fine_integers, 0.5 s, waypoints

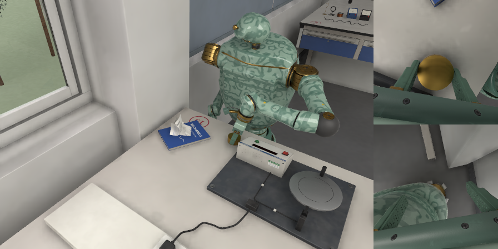R 166 -221 501, 32 0 -95, 0 -100 0, 110. L 411 69 822, 6 -24 -97, -97 -22 -1, 59. Camera 1348 473 1625, -66 -47 -59, -58 81 0
16647,-22094,50132,30968,-41,5120,11000,41104,6854,82238,23291,-18572,2960,5911

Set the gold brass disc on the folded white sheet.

16640,-22107,50108,30968,-40,5122,11000,41135,6812,87230,23301,-18577,2966,3995
